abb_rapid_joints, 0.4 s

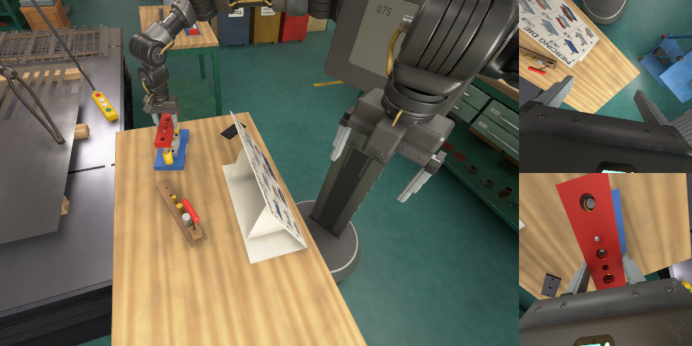R joints 78 63 -106 70 -63 3 -127, 475 -591 985, 0 0 -100, 72 -69 0, 54. L joints 122 17 -102 97 -84 30 168, 511 131 1335, -1 0 -100, 0 100 0, 110. Torso joints 942. Base. Camera 844 169 1635, -52 -40 -76, -67 74 6
T_ROB_R: MoveAbsJ [77.5,62.7,-105.8,70.4,-62.6,3.3,-127.1], vmax, fine, tool0;
T_ROB_R: g_MoveTo 53.9;
T_ROB_L: MoveAbsJ [121.8,17.1,-102.3,97.1,-83.9,30.1,168.5], vmax, fine, tool0;
T_ROB_L: g_MoveTo 110.0;
Set_torso [942.0];
Set_base [0.0,0.0,0.0];

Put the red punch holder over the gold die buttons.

T_ROB_R: MoveAbsJ [77.2,62.8,-105.7,70.6,-62.3,3.3,-127.0], vmax, fine, tool0;
T_ROB_R: g_MoveTo 43.9;
T_ROB_L: MoveAbsJ [121.9,17.3,-102.2,97.4,-83.9,30.0,168.6], vmax, fine, tool0;
